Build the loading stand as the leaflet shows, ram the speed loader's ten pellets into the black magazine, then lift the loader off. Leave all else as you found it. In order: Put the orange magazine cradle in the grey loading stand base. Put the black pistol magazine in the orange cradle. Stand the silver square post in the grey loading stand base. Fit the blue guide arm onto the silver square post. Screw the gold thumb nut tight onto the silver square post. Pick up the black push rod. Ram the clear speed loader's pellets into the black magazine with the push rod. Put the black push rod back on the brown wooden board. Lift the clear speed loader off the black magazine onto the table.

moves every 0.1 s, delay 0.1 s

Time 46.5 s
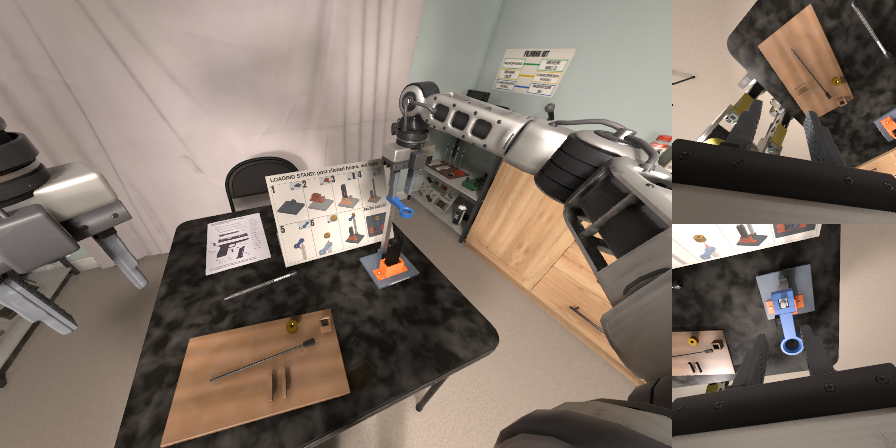C538 R540573378499600500591501542050e582530320 L440552284500600500555500583050e383512242

R459491468500477500500
R455496465500472500500
R453502464499468500500
R453506464499466500500e481499507
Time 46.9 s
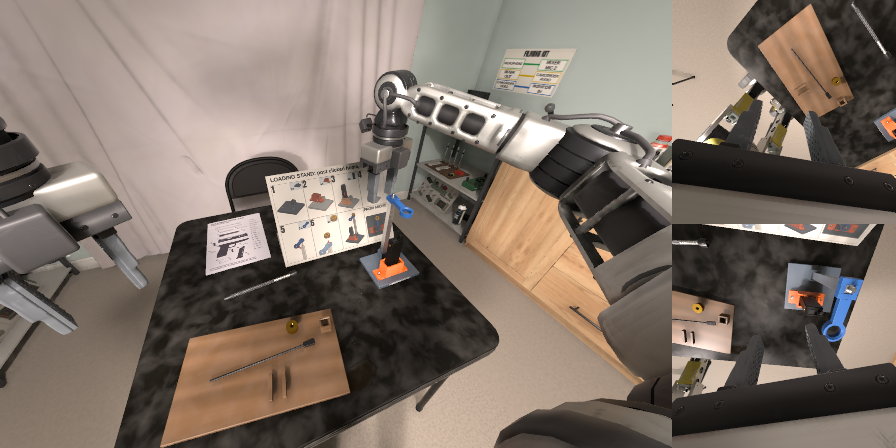C538 R523569364500600500571500570049e579529321 L440552284500600500555500583050e383512242

R454511464500464500500
R456514465500463500500
R458519467499463500500
R460523470499463500500
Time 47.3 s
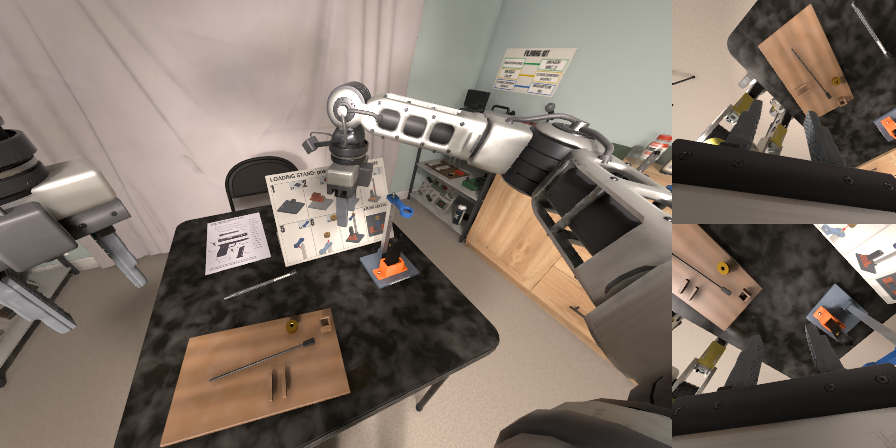C538 R503573348500600500524500597049e570530324 L440551284500600500555500583050e383512243

R464527472500465500500
R467530474500467501500
R471532478500468501500
R475534480500470500500
